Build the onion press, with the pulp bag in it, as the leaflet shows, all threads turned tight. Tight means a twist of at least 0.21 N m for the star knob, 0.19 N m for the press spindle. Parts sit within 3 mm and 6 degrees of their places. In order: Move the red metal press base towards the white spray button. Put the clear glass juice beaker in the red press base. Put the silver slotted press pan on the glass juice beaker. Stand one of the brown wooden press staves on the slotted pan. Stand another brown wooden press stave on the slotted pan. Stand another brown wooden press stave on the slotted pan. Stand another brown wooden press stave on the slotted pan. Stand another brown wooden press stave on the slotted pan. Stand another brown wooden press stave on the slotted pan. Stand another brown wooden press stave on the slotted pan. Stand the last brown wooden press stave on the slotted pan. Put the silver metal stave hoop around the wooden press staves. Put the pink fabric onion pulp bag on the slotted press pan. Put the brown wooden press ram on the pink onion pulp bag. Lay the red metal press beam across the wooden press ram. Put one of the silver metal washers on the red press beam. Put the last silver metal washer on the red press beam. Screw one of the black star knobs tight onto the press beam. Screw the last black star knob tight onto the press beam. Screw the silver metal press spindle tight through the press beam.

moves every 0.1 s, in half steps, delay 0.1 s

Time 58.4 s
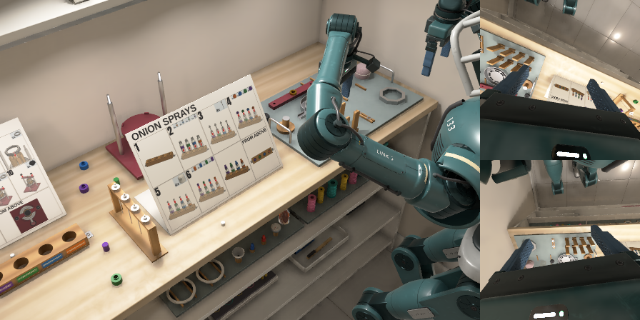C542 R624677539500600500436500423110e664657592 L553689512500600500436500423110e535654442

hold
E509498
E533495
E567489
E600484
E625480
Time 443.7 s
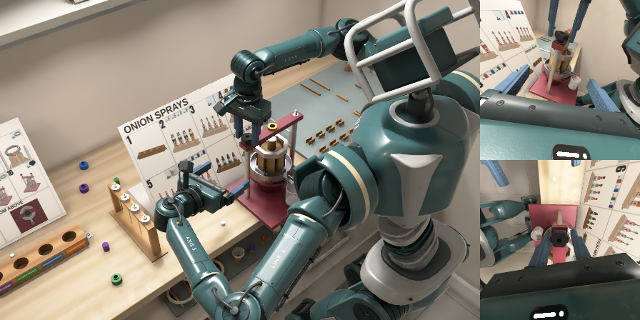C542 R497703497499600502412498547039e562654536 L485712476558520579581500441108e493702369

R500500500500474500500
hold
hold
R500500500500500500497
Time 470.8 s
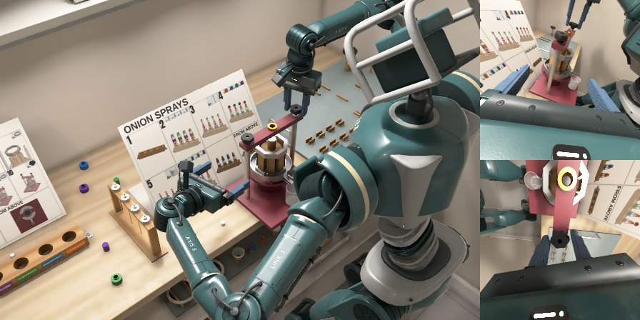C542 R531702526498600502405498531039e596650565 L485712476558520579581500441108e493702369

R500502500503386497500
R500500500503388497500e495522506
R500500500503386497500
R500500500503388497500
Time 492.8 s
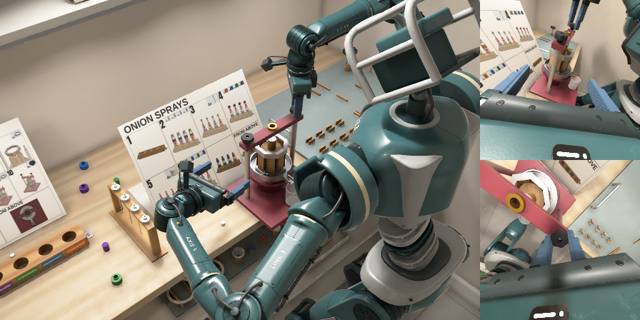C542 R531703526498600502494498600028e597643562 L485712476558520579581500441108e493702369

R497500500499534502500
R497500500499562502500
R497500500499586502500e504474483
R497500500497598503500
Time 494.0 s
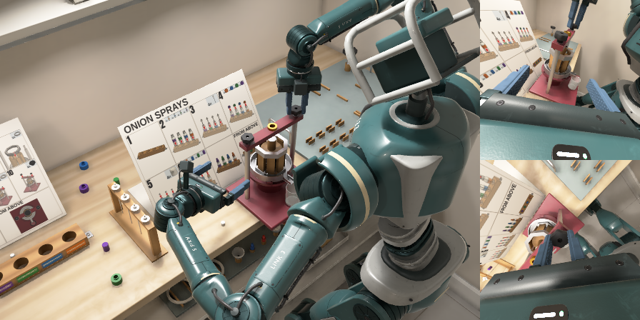C542 R531703526497600502600503495028e600629551 L485712476558520579581500441108e493702369

hold
hold
R499500502500500500514
R499500502500500500511
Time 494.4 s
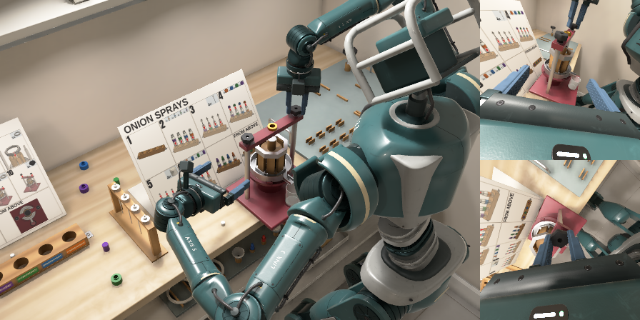C542 R531703526497600502599503489028e600628551 L485712476558520579581500441108e493702369

hold
hold
R501500498500496500500
R501500498501484498500
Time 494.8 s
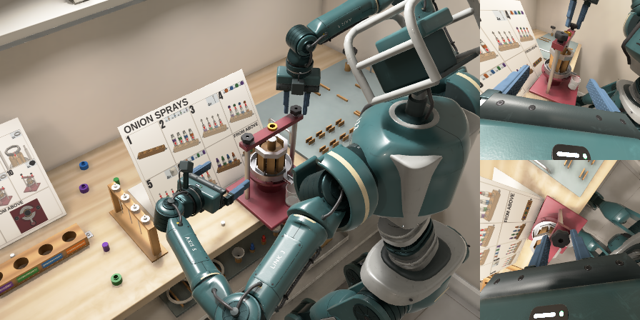C542 R531703526497600502599503489039e600629551 L485712476558520579581500441108e493702369

R500500500501466498500
R500500500501434498500
R500500500501404498500
R500500500503390497500
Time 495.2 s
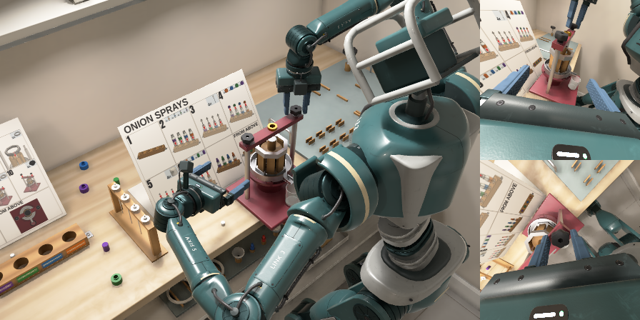C542 R531703526498600502597502524039e599633555 L485712476558520579581500441108e493702369

R500500500503386497500e495530525
R500500500501386498500
R500502500501386498500
R500502500503388497500
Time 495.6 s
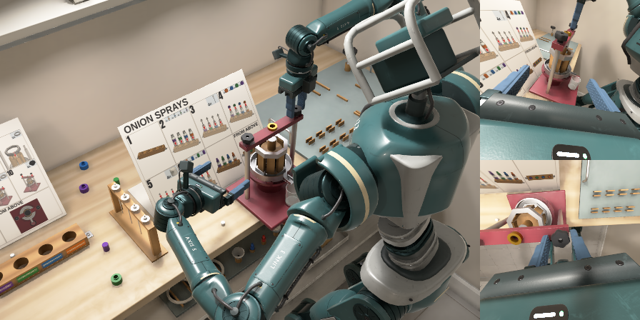C542 R531703526498600501548500588039e598640560 L485712476558520579581500441108e493702369

R500500500503386497500e495528516
R500500500501386498500
R500500500501386498500
R500500500503386497500
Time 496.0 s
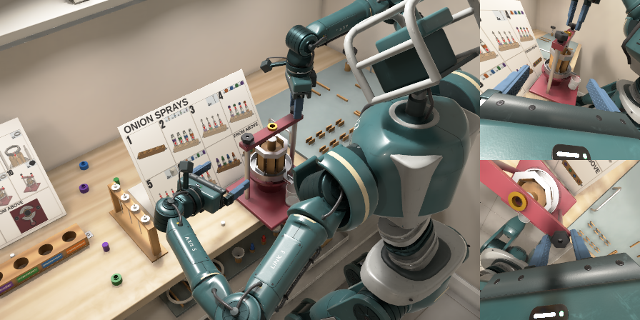C542 R531703526498600501468498595039e597646563 L485712476558520579581500441108e493702369

R500500500503388497500e494522508
R500500500503388497500
R500500500501386498500
R500500500503386497500
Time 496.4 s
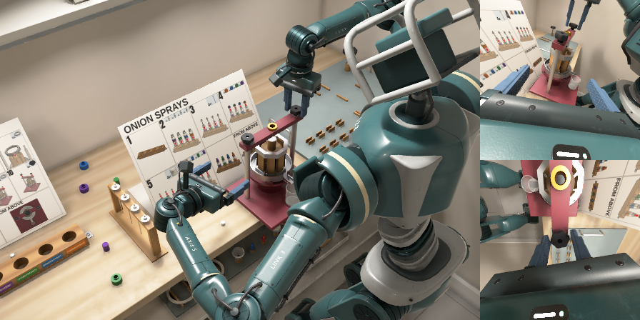C542 R531703526499600502414498550039e596650565 L485712476558520579581500441108e493702369

R500502500503386497500
R498500499503386497500e493518505
R500500500503386497500
R500500500501386498500
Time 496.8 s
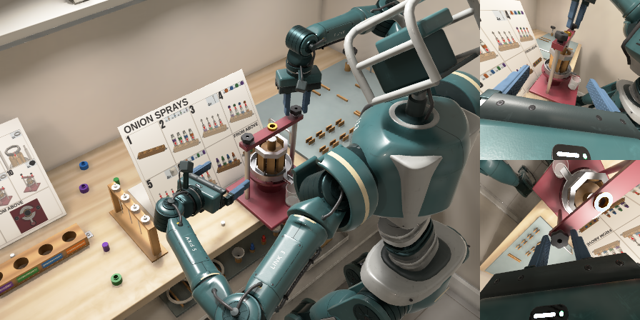C542 R531703526499600503408500461039e594656567 L485712476558520579581500441108e493702369

R500502500501386498500
R500500500503386497500
R500500500504386498500e493514502
R500500500503388497500
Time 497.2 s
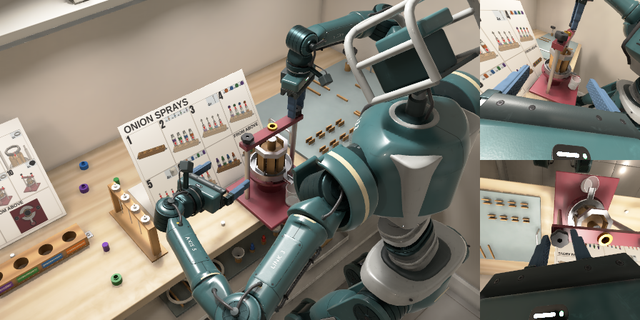C542 R531703526498600503467502405039e592661568 L485712476558520579581500441108e493702369

R500500500503392497500
R500500500501418498500
R500500500501448498500
R500500500501474498500
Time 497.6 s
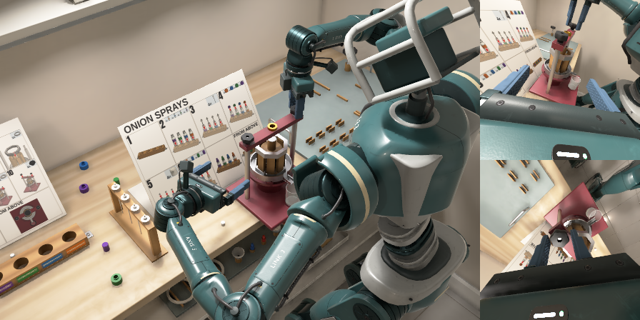C542 R531703526498600502534503406039e591664568 L485712476558520579581500441108e493702369

hold
hold
R500500500500502500495
hold
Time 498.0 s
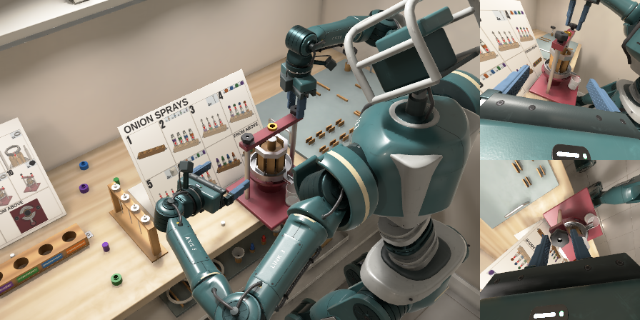C542 R531703526498600503540503409038e591664568 L485712476558520579581500441108e493702369

R500500500500500500495
hold
R500500500500500500495
hold
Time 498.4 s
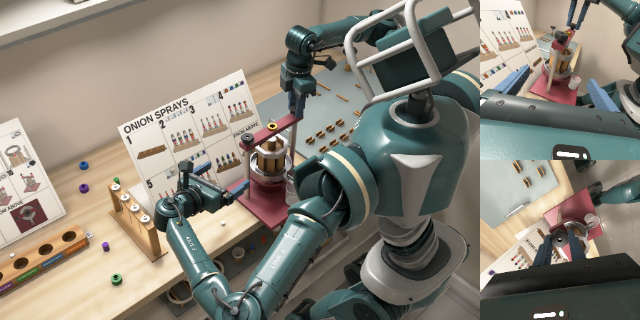C542 R531703526498600503540503408029e591664568 L485712476558520579581500441108e493702369

R500500500500500500495
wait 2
R500500500499516502504
R500500500499536502500
R500500500499564502500
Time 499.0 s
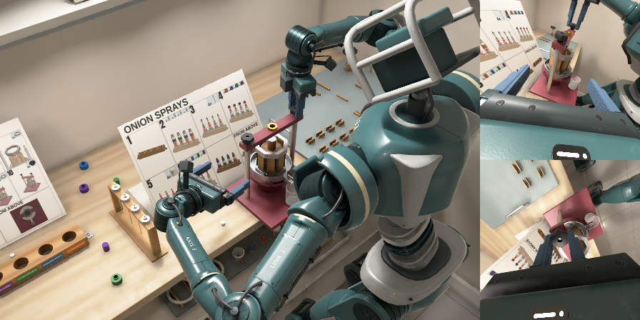C542 R531703526498600503533503406028e591664568 L485712476558520579581500441108e493702369

R500500500497590503500e508482499
R500500500497602503500
R500500500497600503500
R500500500499578502500
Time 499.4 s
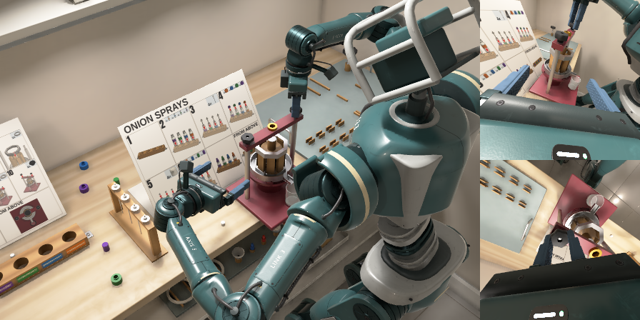C542 R531703526498600503470502405028e592660568 L485712476558520579581500441108e493702369

R500500500499550502500
R500500500500526500500
hold
hold
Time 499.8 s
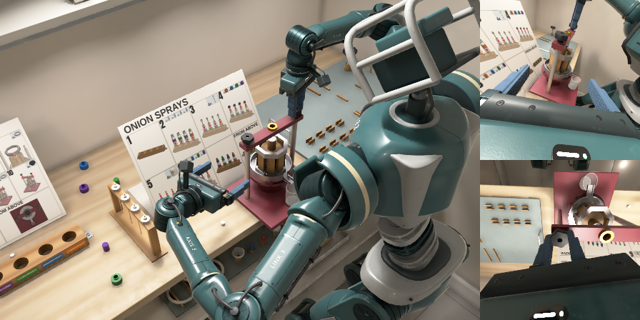C542 R531703526498600502441501419028e593659568 L485712476558520579581500441108e493702369

R500500497500514500500
R501500498500534500500
R501500498499564502500e507482495
R500500497499590502500
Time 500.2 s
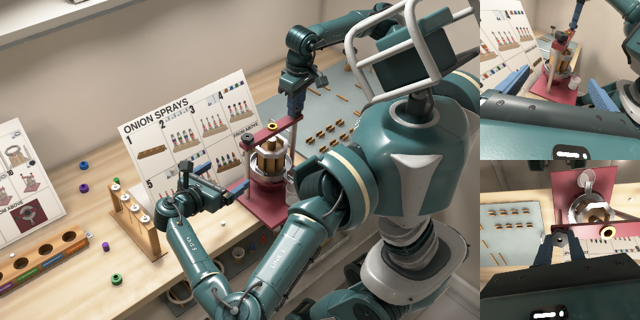C542 R531703526498600502428500431028e593658567 L485712476558520579581500441108e493702369

R500500497499604502500
R500500497499602502500
R500500497499578502500
R500500497499550502500
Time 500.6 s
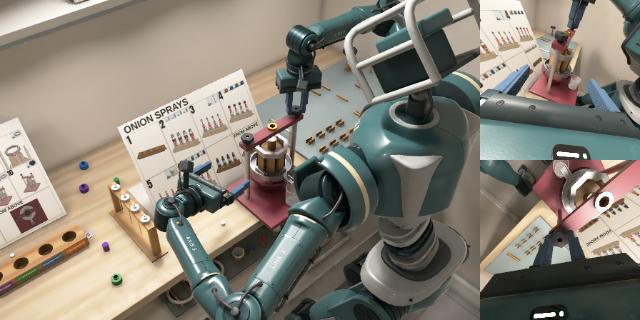C542 R531703526498600502400498495028e595654566 L486712476558520579581500441108e493702369

R500500497500526500500
hold
hold
R498500499500514500500
